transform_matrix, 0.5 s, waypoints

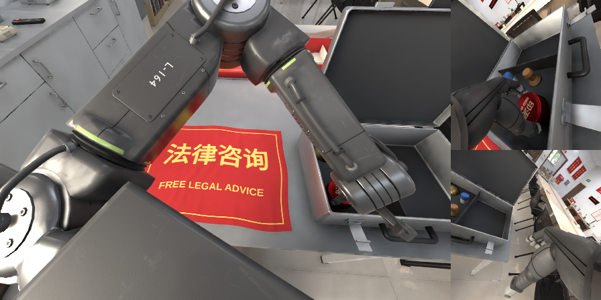R 346 -451 1031, 0 0 -100, 100 0 0, 81, tips 13 -10 103, 18 89 104, 3 89 105, -11 90 102, -24 88 86. L 390 -126 839, 0 0 -100, -95 32 0, 57, tips 12 -7 105, 20 -75 105, 5 -77 105, -8 -36 47, -18 -35 43. Base. Head 30 55. Camera 115 34 1242, 49 29 -82, 50 -87 0
right matrix: -0.002 1.000 -0.002 0.346 1.000 0.002 0.001 -0.451 0.001 -0.002 -1.000 1.031; gripper: 0.081; thumb: 0.013 -0.010 0.103; index: 0.018 0.089 0.104; middle: 0.003 0.089 0.105; ring: -0.011 0.090 0.102; little: -0.024 0.088 0.086
left matrix: -0.323 -0.946 -0.003 0.390 -0.946 0.323 0.003 -0.126 -0.002 0.004 -1.000 0.839; gripper: 0.057; thumb: 0.012 -0.007 0.105; index: 0.020 -0.075 0.105; middle: 0.005 -0.077 0.105; ring: -0.008 -0.036 0.047; little: -0.018 -0.035 0.043
base: 0.000 0.000 0.000
head: 0.525 0.961

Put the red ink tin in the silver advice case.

right matrix: -0.002 1.000 -0.001 0.347 1.000 0.002 0.000 -0.451 0.001 -0.001 -1.000 1.031
left matrix: -0.324 -0.946 -0.002 0.390 -0.946 0.324 0.003 -0.127 -0.002 0.003 -1.000 0.824; gripper: 0.042; thumb: 0.013 -0.022 0.103; index: 0.019 -0.067 0.105; middle: 0.006 -0.068 0.105; ring: -0.008 -0.034 0.048; little: -0.018 -0.034 0.044
head: 0.523 0.960
